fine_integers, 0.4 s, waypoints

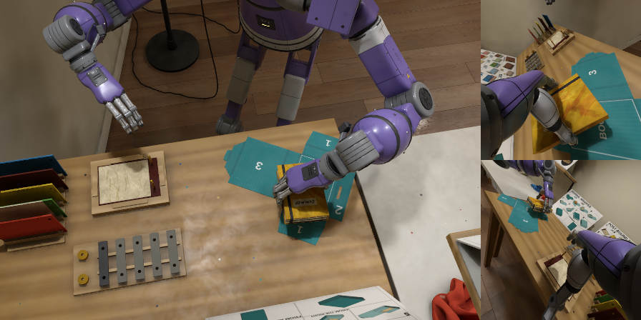R 449 -229 972, 8 17 -98, 42 89 18, 96, tips 15 -37 106, 21 130 107, 4 130 108, -13 131 105. L 444 254 901, -3 6 -100, -48 88 7, 96, tips 15 14 122, 21 -107 124, 4 -103 126, -13 -102 122. Base. Camera 917 287 1902, -43 -18 -88, -39 92 0
44911,-22908,97223,6789,30150,2790,9600,1475,-3659,10577,2112,12975,10703,372,13048,10798,-1267,13114,10458,44442,25429,90088,7716,-30326,-1086,9600,1506,1398,12153,2125,-10735,12354,414,-10278,12601,-1256,-10237,12169,0,0,0

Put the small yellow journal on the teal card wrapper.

44910,-22917,97223,6790,30149,2775,9600,1474,-3631,10606,2103,12931,10729,436,13049,10862,-1265,13128,10449,38835,27322,89787,2132,-31292,-1093,8846,1311,-225,12460,2058,-9674,12680,392,-9544,12643,-1201,-9712,12263,-2,-1,-2
